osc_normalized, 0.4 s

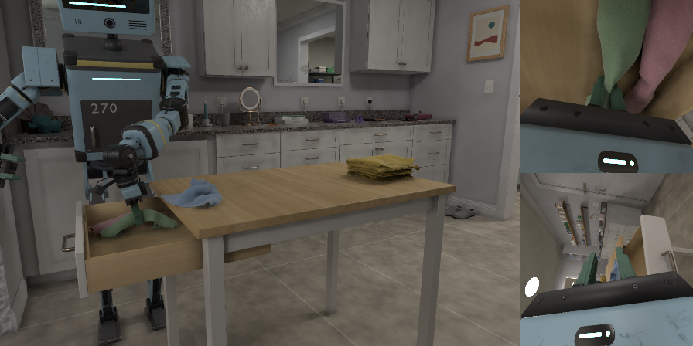R 597 -295 879, 81 58 -2, 19 -30 -93, 34. L 533 -10 681, -6 19 -98, -100 0 7, 9. Base. Camera 1630 -150 1017, -87 45 -18, 46 89 -1

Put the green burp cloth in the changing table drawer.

[0.000, 0.000, 0.000, 0.000, 0.000, 0.000, 0.39, -0.036, 0.027, -0.068, -0.048, 0.032, 0.000, 0.84, 0.000, 0.000, 0.000]
